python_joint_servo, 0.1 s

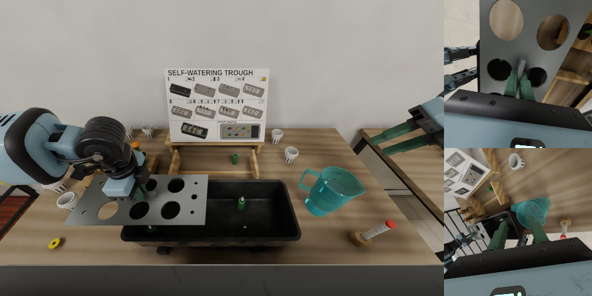R joints 56 80 -22 105 110 -87 36, 420 -408 1127, 22 49 -84, -16 -84 -53, 46. L joints 108 55 -99 129 -92 84 -16, 356 226 996, 0 0 -100, 100 0 0, 8. Torso joints 487. Base. Head 0 46. Camera 132 0 1412, 70 0 -71, 0 -100 0
right.servo_j([0.977, 1.398, -0.392, 1.827, 1.927, -1.522, 0.629])
right.gripper.move(0.046)
left.servo_j([1.893, 0.967, -1.735, 2.251, -1.613, 1.465, -0.284])
left.gripper.move(0.008)
torso.move(0.487)
base.move(0.000, 0.000, 0.000)
head.move(-0.001, 0.797)

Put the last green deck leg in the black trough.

right.servo_j([1.156, 1.318, -0.561, 1.802, 1.915, -1.555, 0.657])
left.servo_j([1.906, 0.974, -1.726, 2.267, -1.607, 1.474, -0.275])
left.gripper.move(0.000)
torso.move(0.484)
head.move(-0.001, 0.799)
